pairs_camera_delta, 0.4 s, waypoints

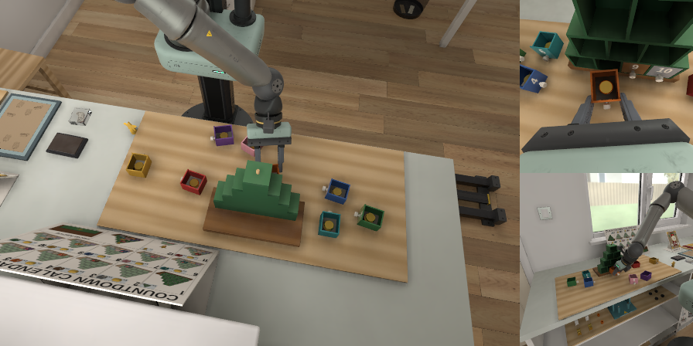R 26 -14 867, 3 90 44, -100 6 -5, 47. Base. Camera 819, 2 -46 -89

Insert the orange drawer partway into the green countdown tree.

position x=-1 y=+2 z=-1 rotation rx=-0.1 ry=+0.0 rz=+0.1 grip=-3 | base forward=+0 left=+0 turn_left=+0.0
